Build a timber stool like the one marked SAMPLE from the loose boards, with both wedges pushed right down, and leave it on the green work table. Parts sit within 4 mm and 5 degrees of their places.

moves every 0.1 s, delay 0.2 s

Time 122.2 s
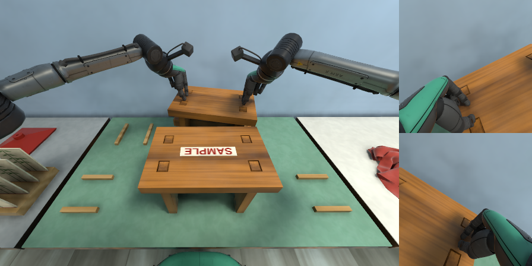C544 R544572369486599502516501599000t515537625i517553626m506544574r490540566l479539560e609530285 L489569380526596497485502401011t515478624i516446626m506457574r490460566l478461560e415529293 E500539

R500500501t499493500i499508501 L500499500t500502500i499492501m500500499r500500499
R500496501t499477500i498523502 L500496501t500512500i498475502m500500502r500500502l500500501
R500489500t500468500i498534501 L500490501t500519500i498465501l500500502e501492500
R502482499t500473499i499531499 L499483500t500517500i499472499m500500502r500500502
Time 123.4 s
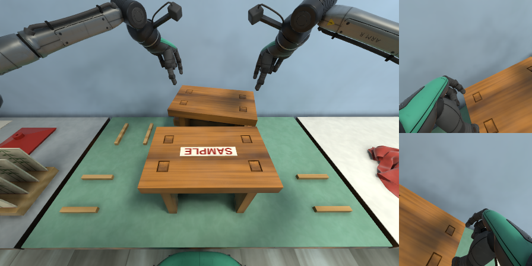C544 R551552370486599502516500599047t515504624i515589626m506544574r490540566l479539560e610524282 L482550379526596497484501401047t515496624i515411625m506457574r490460566l479461559e414521291 E500539

hold
hold
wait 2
L501501501
hold
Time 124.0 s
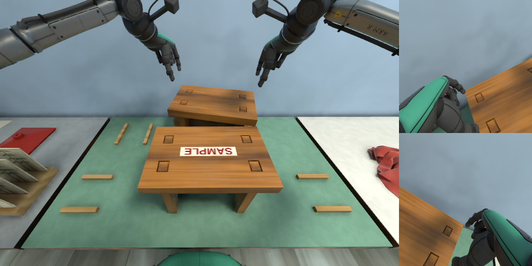C544 R552550370486599502516500599047t515504624i515589626m506544574r490540566l479539560e610523282 L481547379526597497484501401047t515496624i515411625m506457574r490460566l479461559e414521291 E500539

hold
hold
hold
hold
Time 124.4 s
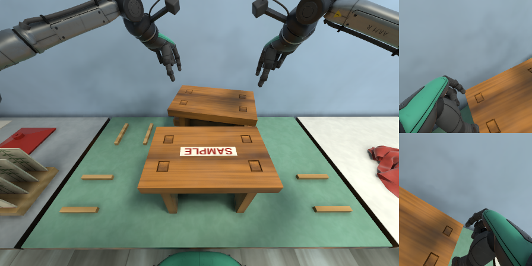C544 R552550370486599502516500599047t515504624i515589626m506544574r490540566l479539560e610523282 L482548379526597497484501401047t515496624i515411625m506457574r490460566l479461559e414521291 E500539

hold
L500500500
hold
hold
